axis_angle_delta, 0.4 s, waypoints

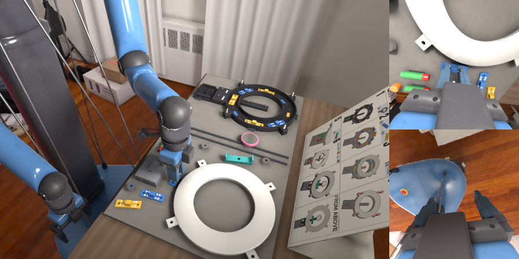R 136 -214 553, 0 0 -100, 0 -100 0, 94. L 412 -19 789, 0 0 -100, 8 -100 0, 23. Base. Camera 658 -408 1393, -32 65 -69, 88 47 3

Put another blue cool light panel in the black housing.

right position: 0.0 0.0 0.0
left position: 0.0 0.0 0.0; gripper: 0.0
base: 0.0 0.0 0.0
